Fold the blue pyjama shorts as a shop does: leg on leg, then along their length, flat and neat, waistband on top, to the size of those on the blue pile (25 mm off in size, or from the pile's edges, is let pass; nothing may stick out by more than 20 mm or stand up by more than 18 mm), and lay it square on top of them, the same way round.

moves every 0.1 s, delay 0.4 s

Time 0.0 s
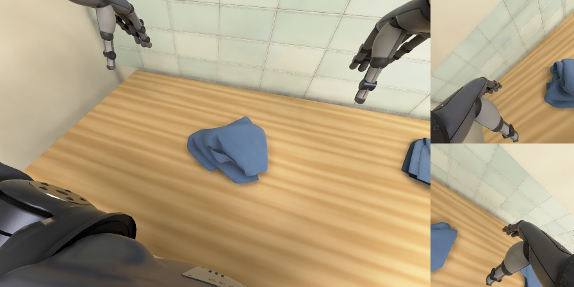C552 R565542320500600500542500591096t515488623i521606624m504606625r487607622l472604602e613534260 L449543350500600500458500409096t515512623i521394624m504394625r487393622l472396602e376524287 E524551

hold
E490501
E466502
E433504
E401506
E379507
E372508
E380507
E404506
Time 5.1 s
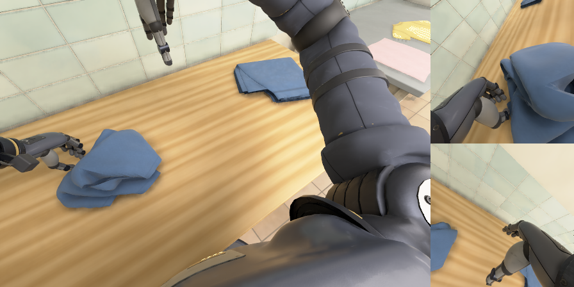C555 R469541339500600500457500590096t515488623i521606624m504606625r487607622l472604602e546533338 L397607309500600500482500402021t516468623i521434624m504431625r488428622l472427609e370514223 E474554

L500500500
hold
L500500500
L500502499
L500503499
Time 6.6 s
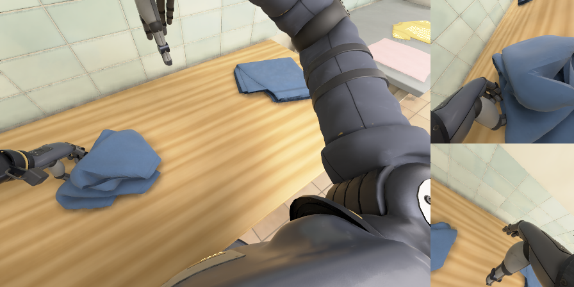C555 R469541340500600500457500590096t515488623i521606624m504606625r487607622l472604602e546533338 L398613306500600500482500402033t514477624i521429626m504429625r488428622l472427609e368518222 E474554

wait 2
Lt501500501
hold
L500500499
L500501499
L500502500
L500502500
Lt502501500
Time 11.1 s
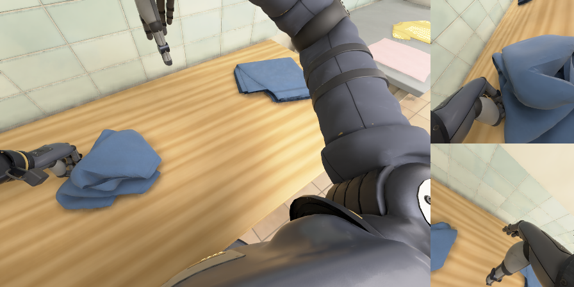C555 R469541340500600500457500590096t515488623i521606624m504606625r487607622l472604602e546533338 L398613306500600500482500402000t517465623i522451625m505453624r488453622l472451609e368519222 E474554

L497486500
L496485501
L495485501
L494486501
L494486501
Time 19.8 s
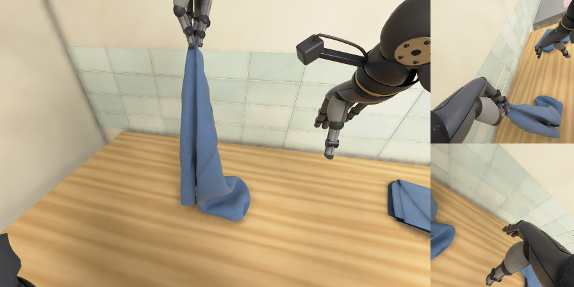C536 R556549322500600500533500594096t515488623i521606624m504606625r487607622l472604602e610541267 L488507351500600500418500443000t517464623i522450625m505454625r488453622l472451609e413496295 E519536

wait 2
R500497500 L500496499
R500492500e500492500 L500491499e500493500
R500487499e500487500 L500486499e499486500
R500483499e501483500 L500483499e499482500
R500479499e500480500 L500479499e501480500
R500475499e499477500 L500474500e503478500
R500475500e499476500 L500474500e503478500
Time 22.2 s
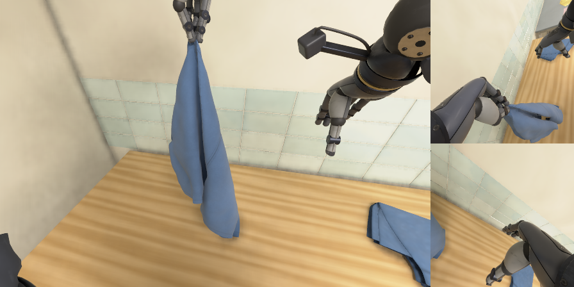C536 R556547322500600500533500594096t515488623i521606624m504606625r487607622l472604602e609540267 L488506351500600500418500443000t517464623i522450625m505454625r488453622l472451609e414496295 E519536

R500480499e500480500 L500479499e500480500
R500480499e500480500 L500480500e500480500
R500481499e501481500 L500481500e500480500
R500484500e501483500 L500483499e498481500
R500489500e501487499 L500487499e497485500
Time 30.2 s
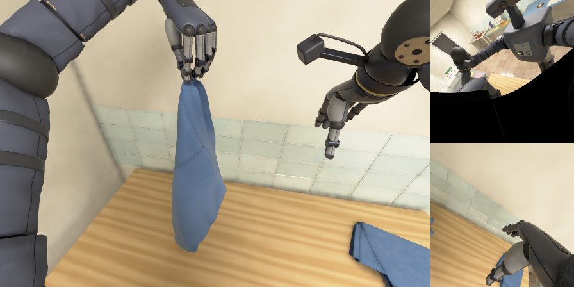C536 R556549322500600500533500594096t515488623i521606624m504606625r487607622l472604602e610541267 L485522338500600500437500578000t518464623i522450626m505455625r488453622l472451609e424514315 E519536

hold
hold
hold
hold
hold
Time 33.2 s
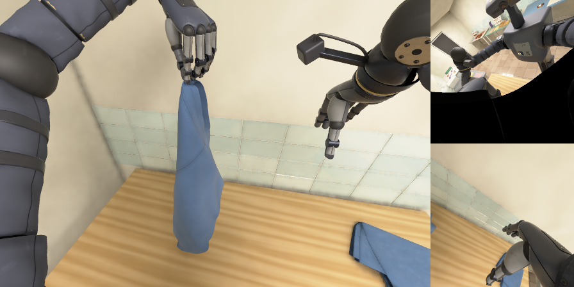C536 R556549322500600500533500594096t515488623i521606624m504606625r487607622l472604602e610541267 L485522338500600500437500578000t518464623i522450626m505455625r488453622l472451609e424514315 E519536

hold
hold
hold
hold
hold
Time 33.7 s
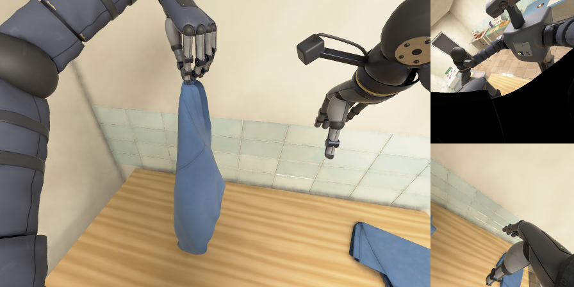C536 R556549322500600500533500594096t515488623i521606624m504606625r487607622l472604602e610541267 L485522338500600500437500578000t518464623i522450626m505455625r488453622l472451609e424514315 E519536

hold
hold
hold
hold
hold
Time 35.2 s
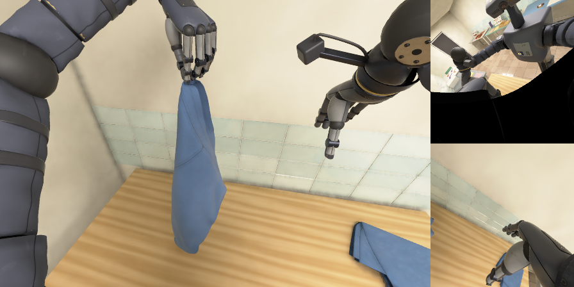C536 R556549322500600500533500594096t515488623i521606624m504606625r487607622l472604602e610541267 L485522338500600500437500578000t518464623i522450626m505455625r488453622l472451609e424514315 E519536

hold
hold
hold
hold
hold
hold
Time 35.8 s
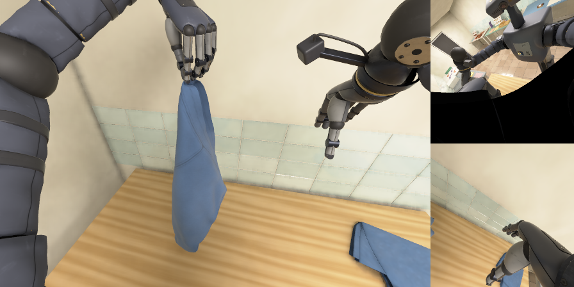C536 R556549322500600500533500594096t515488623i521606624m504606625r487607622l472604602e610541267 L485522338500600500437500578000t518464623i522450626m505455625r488453622l472451609e424514315 E519536

hold
hold
hold
hold
hold
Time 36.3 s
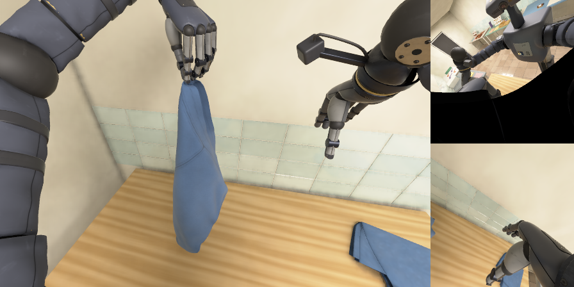C536 R556549322500600500533500594096t515488623i521606624m504606625r487607622l472604602e610541267 L485522338500600500437500578000t518464623i522450626m505455625r488453622l472451609e424514315 E519536

hold
hold
hold
hold
hold
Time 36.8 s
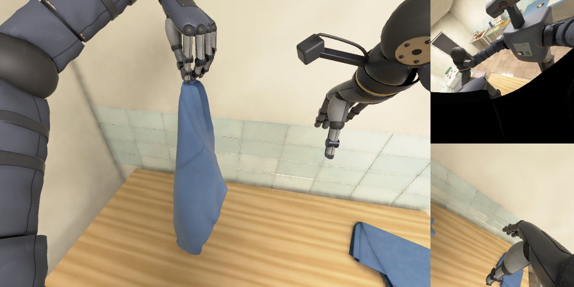C536 R556549322500600500533500594096t515488623i521606624m504606625r487607622l472604602e610541267 L485522338500600500437500578000t518464623i522450626m505455625r488453622l472451609e424514315 E519536

hold
hold
hold
hold
hold
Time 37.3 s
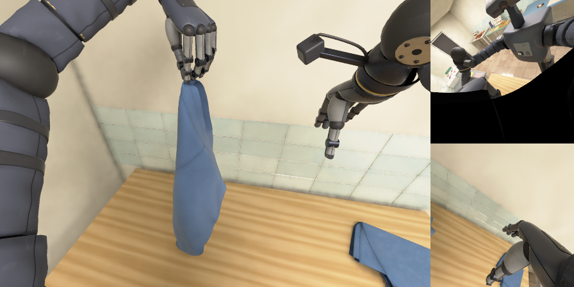C536 R556549322500600500533500594096t515488623i521606624m504606625r487607622l472604602e610541267 L485522338500600500437500578000t518464623i522450626m505455625r488453622l472451609e424514315 E519536

hold
hold
hold
hold
hold
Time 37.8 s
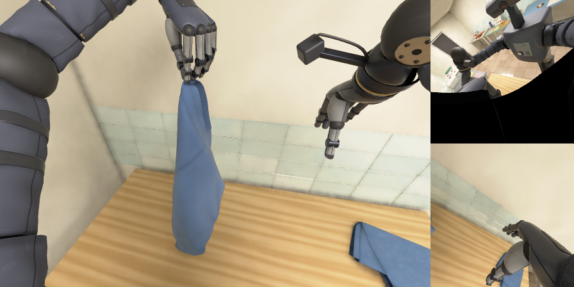C536 R556549322500600500533500594096t515488623i521606624m504606625r487607622l472604602e610541267 L485522338500600500437500578000t518464623i522450626m505455625r488453622l472451609e424514315 E519536

hold
hold
hold
hold
hold
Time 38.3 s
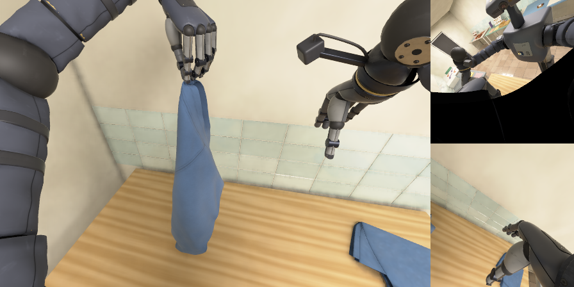C536 R556549322500600500533500594096t515488623i521606624m504606625r487607622l472604602e610541267 L485522338500600500437500578000t518464623i522450626m505455625r488453622l472451609e424514315 E519536

hold
R509503496e509498490 L510502492500499500500
R520507492e519496478 L521506484500498500500
R533511488e528493464 L532510476500497501500
R540513485e531495456 L539513471500496501500
R541514484e527502458 L538516471500495500500
R537514486e522511464 L532518474500495499500
R531514489 L524520479500495499500
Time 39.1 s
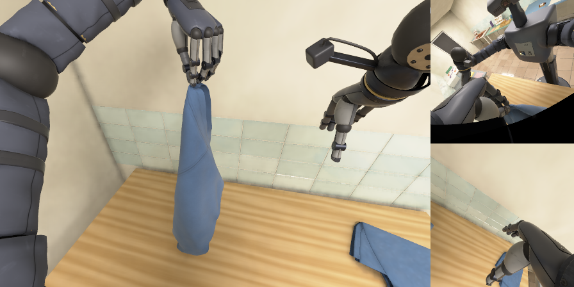C536 R559550321500600500533500594096t515488623i521606624m504606625r487607622l472604602e614540262 L488523336500600500436500577000t518464623i522450626m505455625r488453622l472451609e424514314 E519536

R526514491 L519521483500495499500
R522514492 L514521487500495499500
R518514493 L509521489500496500500
R512513495 L504523493500496500500
R507513497500499500500 L498525497500496499500
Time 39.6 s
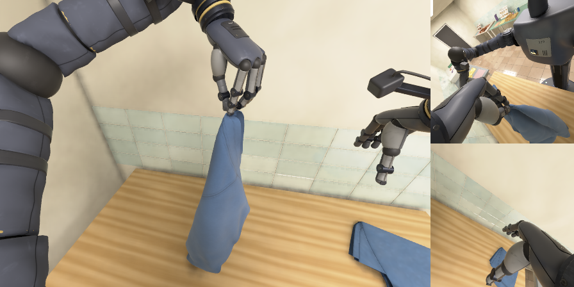C536 R580558314500600500533500594096t515488623i521606624m504606625r487607622l472604602e627542241 L507533321499600500430499571000t518464623i522450626m505455625r488453622l472451609e425514316 E519536

R503513499 L490527501500496499500
R502513500500499500500 L483529504500497500500
R502512499500498500500 L478530506500497500500
R502512498 L476531506500497500500e475511494
R502512498500499500500e501509496 L475532506500497500500e473509491
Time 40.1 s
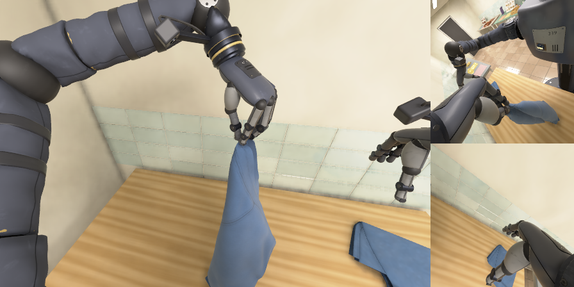C536 R589566310500600500532500595096t515488623i521606624m504606625r487607622l472604602e631548231 L511546316499600500424499565000t518464623i522450626m505455625r488453622l472451609e421517316 E519536

R502512499500498500500 L474532507500497500500e474507489
R501512499 L474531508500497500500e477506488
R500512500500499500500 L475530508500497500500e479505488
R500511500500498500500 L476529508500496500500e481509490
R499510500 L477529508500495500500e482509490
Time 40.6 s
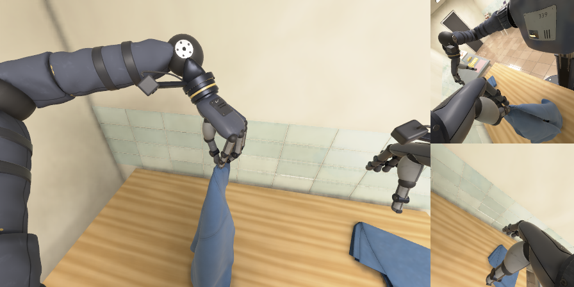C536 R590573310500600500530500595096t515488623i521606624m504606625r487607622l472604602e632552228 L500564319500600500420500561000t518464623i522450626m505455625r488453622l472451609e408524314 E519536

R497510500500498500500 L477528508500495500500e484507490
R496509501500498500500 L477528508500496500500
R495509502501498500500 L477528508500495501500
R494510502500498500500 L477528509500495501500e486508490
R494510502500498500500 L476528509501496500500e488507490
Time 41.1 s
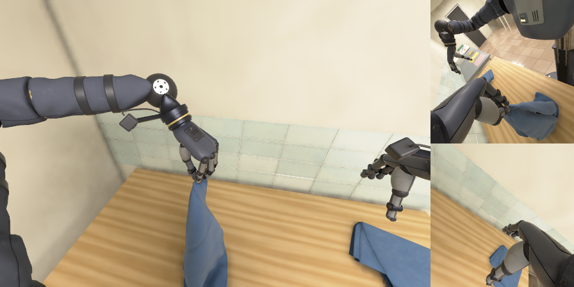C536 R590579310500600500527500596096t515488623i521606624m504606625r487607622l472604602e633555226 L486581324500600500416500554000t518464623i522450626m505455625r488453622l472451609e397529308 E519536

R493509502500498500500 L476527509501495500500e488508490
R493508502 L476527509500495500500e490508492
R492508502500498500500 L476527510500495500500e491509493
R491509502 L476527510500495500500e491510493
R492509503500498500500 L476527510500495501500e493507494
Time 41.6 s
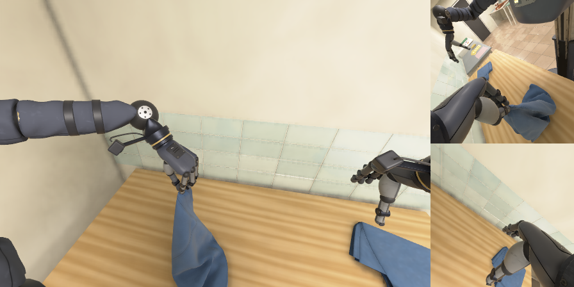C536 R588585311500600500523500597096t515488623i521606624m504606625r487607622l472604602e633557226 L475596328500600500412500547000t518464623i522450626m505455625r488453622l472451609e388534302 E519536

R492509503500498500500 L476527510501495501500e494508495
R492509503500498500500 L476526510501496500500e494510495
R491509502 L475526510500495500500e495509496
R491509502500498500500 L475526510500494500500e497505497
R492508503500497500500 L476527510500492500500
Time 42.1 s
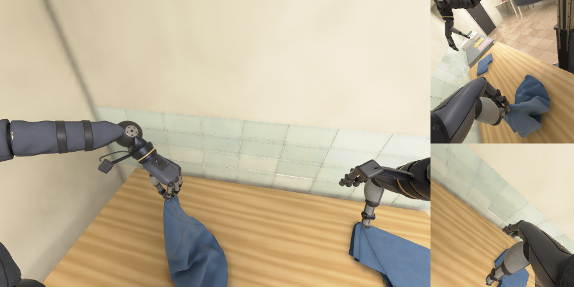C536 R584590312500600500520500598096t515488623i521606624m504606625r487607622l472604602e632559229 L461612334500600500408500539000t517464623i522450626m505455625r488453622l472451609e383539298 E519536

R493509503500497500500 L476526511500489500500
R492509502501497500500 L475526511500487501500
R491509501500497500500 L476526511501485501500e496507496
R491509501500497500500 L476526512501485500500e498504498
R490509502500497500500 L476526512500485500500e499507500
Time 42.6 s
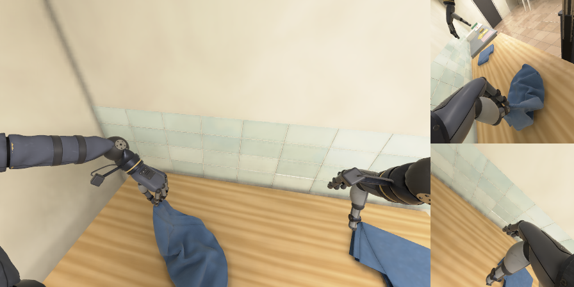C536 R579595314500600500515500599096t515488623i521606624m504606625r487607622l472604602e631561233 L446628340500600500404500527000t517464623i522450626m505455625r488453622l472451609e381543296 E519536

R489509502500497500500 L476526513500485500500e500508501
R491509502500497500500 L477524512501487500500e503505505
R495505501 L486514508501492500500
hold
R500500499
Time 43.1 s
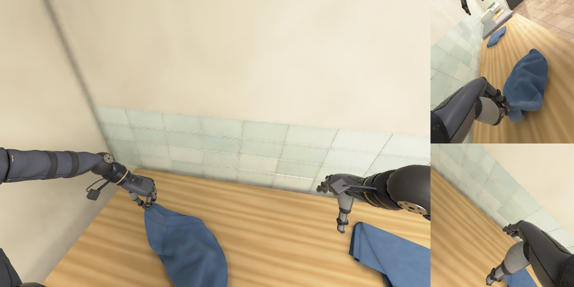C536 R573600315500600500510500600096t515488623i521606624m504606625r487607622l472604602e630564236 L433643347500600500400500499000t517464623i522450626m505454625r488453622l472451609e379548295 E519536

L501499499500500501500
L500500499
hold
hold
hold
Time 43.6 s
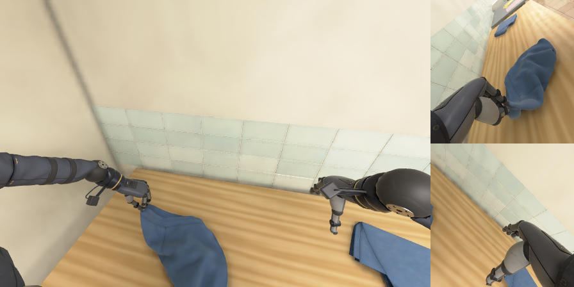C536 R571602316500600500507500600096t515488623i521606624m504606625r487607622l472604602e629565237 L427649351500600500401500486000t517464623i522450626m505454625r488453622l472451609e380549296 E519536

R501499500 L500499500
Re500500500 Le499502498
R500499500e500503501 L500499500e497505496
Re500506502 Le496508494
Re500508502 L500499500e495510492
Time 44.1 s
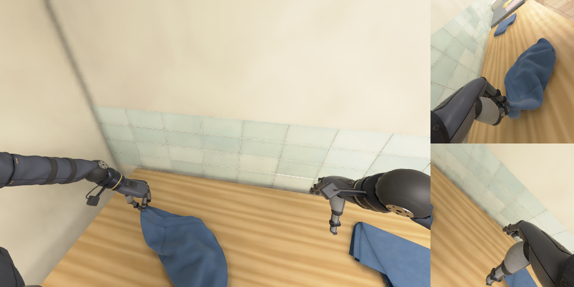C536 R571602316500600500507500600096t515488623i521606624m504606625r487607622l472604602e629565237 L427649350499600500401500486000t517464623i522450626m505454625r488453622l472451609e380549296 E519536

Re500509502 Le495511492
Re500508502 Le496511492
Re500511503 Le495515491
Re499513503 Le494518489
Re499511503 Le494518490
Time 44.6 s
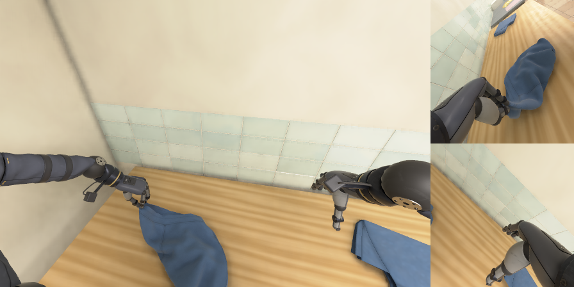C536 R571597316500600500507500600096t515488623i521606624m504606625r487607622l472604602e629562238 L426644351500600500401500486000t517464623i522450626m505454625r488453622l472451609e378548294 E519536

Re499509502 Le496516492
Re499508502 L500500500e497513494
Re499506502 Le498511496
R500501500
hold
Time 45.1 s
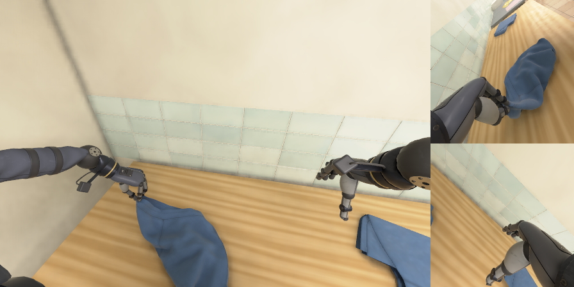C536 R571587316500600500507500600096t515488623i521606624m504606625r487607622l472604602e629558239 L426634351500600500401500486000t517464623i522450626m505454625r488453622l472451609e375547288 E519536

hold
hold
hold
R496504500500499500500 L489512506500494500500
R491508501500498500500 L479523511500487500500
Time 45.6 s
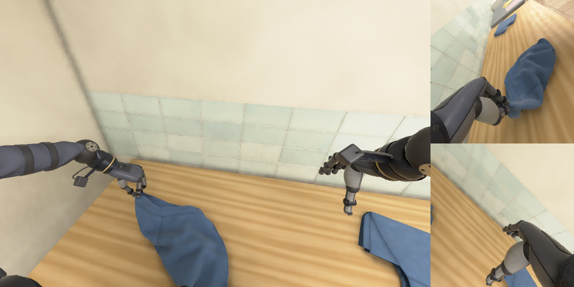C536 R571582316500600500507500600096t515488623i521606624m504606625r487607622l472604602e629556240 L426629351500600500401500487000t517464623i522450626m505454625r488453622l472451609e374546286 E519536

R487509502500497500500 L475526514500485500500
R487509503500497500500 L474525515500485500500
R488509502500497500500 L475526515500485500500
R489509501500497500500 L477524514501486500500
R492507501500497500500 L481519511501489500500
R494505501 L486513508501492500500
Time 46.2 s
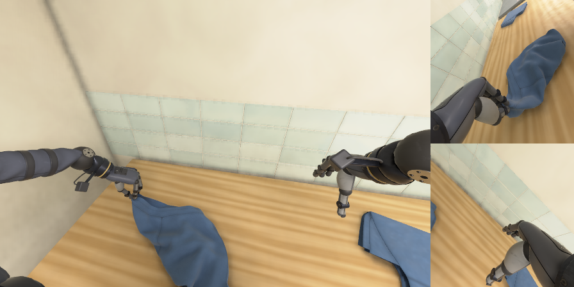C536 R567585316500600500504500600096t515488623i521606624m504606625r487607622l472604602e628557242 L419637355500600500404500472000t517464623i522450626m505454625r488453622l472451609e374548288 E519536

R496502500 L492507504501495501500
hold
L500500500500500500500
hold
hold
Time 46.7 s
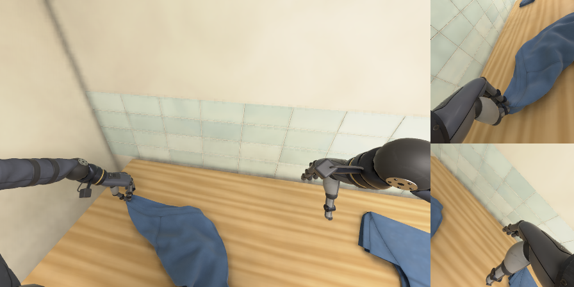C536 R562589317500600500499500600096t515488623i521606624m504606625r487607622l472604602e626559246 L408649362500600500413500450000t517464623i522450626m505454625r488453622l472451609e376551292 E519536

hold
hold
hold
E500510
E498534
E496563
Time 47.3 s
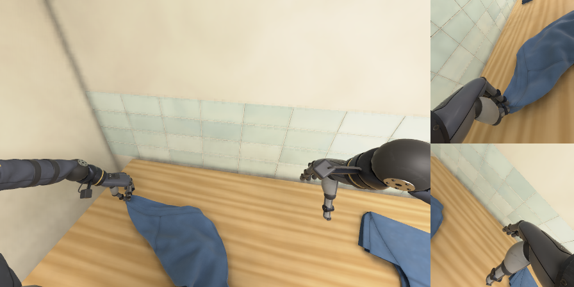C536 R562590317500600500499500600096t515488623i521606624m504606625r487607622l472604602e626559246 L407649362500600500414500449000t517463623i522450626m505454625r488453622l472451609e376552292 E519536

E494579
E494573
E496547
hold
hold
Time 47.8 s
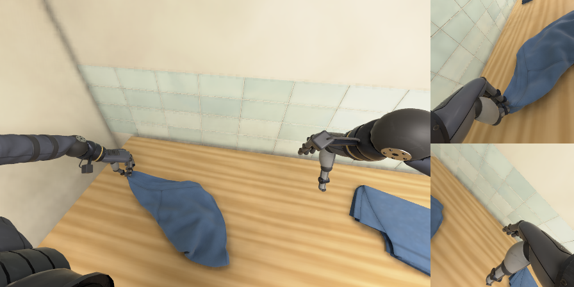C546 R561585320500600500498500600096t515488623i521606624m504606625r487607622l472604602e626554249 L406645363500600500415500448000t517463623i522450626m505454625r488453622l472451609e376547292 E518545

hold
hold
hold
hold
hold
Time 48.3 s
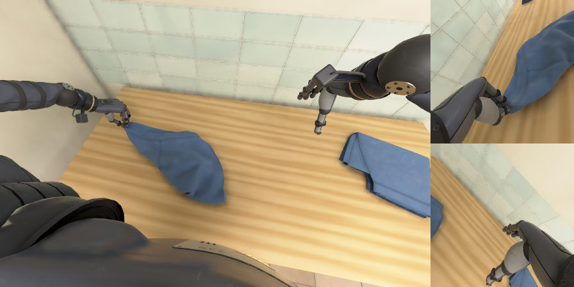C558 R559580325500600500496500600096t515488623i521606624m504606625r487607622l472604602e625550256 L403640364500600500416500446000t517463623i522450626m505454625r488453622l472451609e374543293 E517557

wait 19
R500501500
R500502500 L500499500
R500503500e500504499 Le500502498
R500505500e500505500
R500506500e500507500 Le498505496
R500507500e500508499 Le498506495
R500508499e501509499 Le498506495
R500509500e501510499 Le498506495
R500510500e500511499 L501499500e497510493
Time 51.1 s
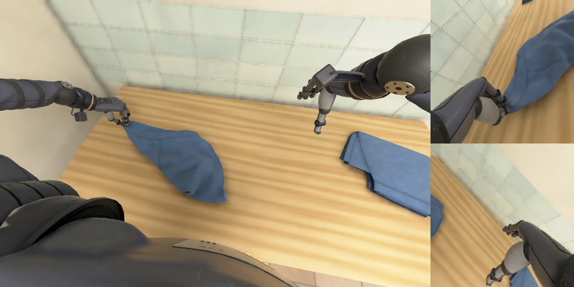C558 R559581325500600500496500600096t515488623i521606624m504606625r487607622l472604602e625550256 L403639364500600500416500446000t517463623i522450626m505454625r488453622l472451609e374542293 E517557

R500511500e500511499 Le497511493
R500512499e500513499 Le497510492
R500512500e500513499 Le497512492
R500513500e500513499 Le497514493
R500513500e500514499 Le497515492
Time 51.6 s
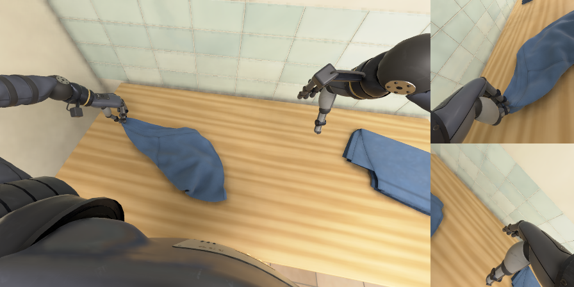C558 R559580325500600500496500600096t515488623i521606624m504606625r487607622l472604602e625550256 L403634365500600500416500446000t517463623i522450626m505454625r488453622l472451609e373541290 E517557

R500513500e500514499 Le497516492
R500513500e500513500 Le496518491
R500513500e500513499 Le497519491
R500513500e501514500 Le497520492
R500512499e501513499 Le496523492
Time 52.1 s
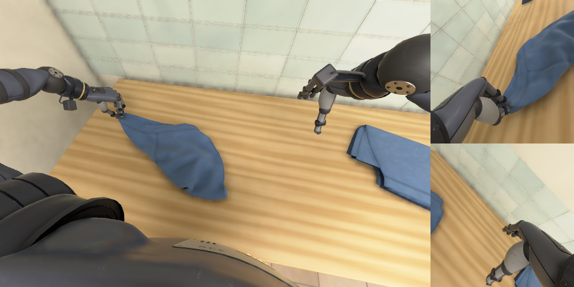C558 R559580325500600500496500600096t515488623i521606624m504606625r487607622l472604602e625550256 L403626365500600500416500446000t517463623i522450626m505454625r488453622l472451609e370541286 E517557

R500511499e501511499 Le496531490
R500510500e500510499 Le497533491
R500510500e500510500 Le499526495
R500508500e500509499 L500500500e499517497
R500507500e500507499 Le499511498
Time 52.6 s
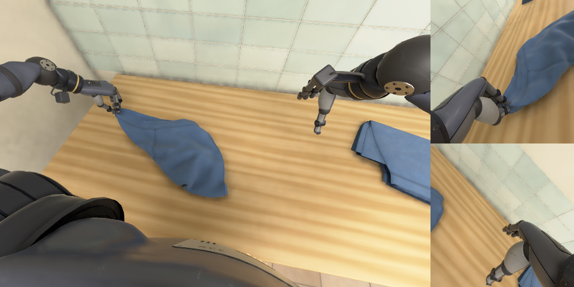C558 R559581325500600500496500600096t515488623i521606624m504606625r487607622l472604602e625550256 L403619365500600500416500446000t517463623i522450626m505454625r488453622l472451609e368545281 E517557

R500507500e500505500
R500505500e500505499 Le499506498
R500503500
R500502500
R500500500
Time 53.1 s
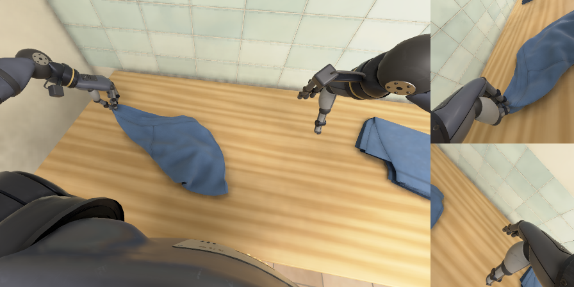C558 R559581325500600500496500600096t515488623i521606624m504606625r487607622l472604602e625550256 L403615364500600500416500446000t517463623i522450626m505454625r488453622l472451609e367553278 E517557

hold
hold
hold
hold
hold
